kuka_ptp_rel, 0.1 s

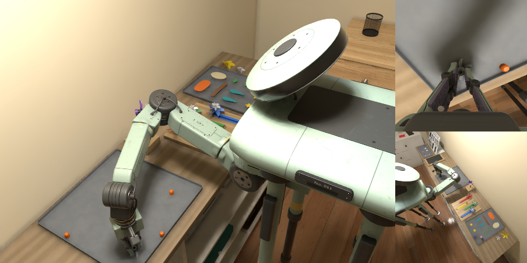R joints 7 108 -87 120 -73 84 -38, 463 336 32, 0 0 -100, -50 -87 0, 13. Torso joints 617. Base. Camera -98 742 1041, 44 -62 -65, -84 -54 -5

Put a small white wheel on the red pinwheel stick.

PTP_REL {A1 1.49, A2 0.60, A3 1.47, A4 0.37, A5 1.18, A6 0.78, A7 -0.81}
GRIP(0.0)
